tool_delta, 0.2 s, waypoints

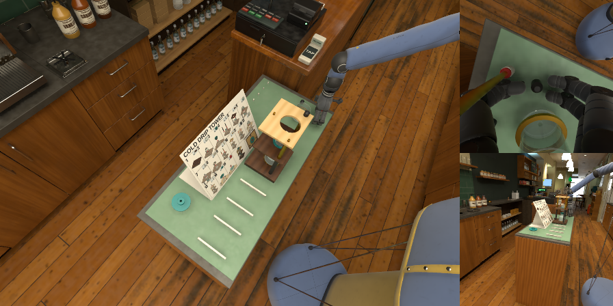R 565 1048 805, 7 99 -8, -25 -7 -97, 35, tips 0 -30 158, 15 28 160, -15 28 160. Base. Camera 1910, 7 88 47, 100 -8 0

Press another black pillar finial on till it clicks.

R500501500500500500490t500505500i500495500m500495500 B500500500
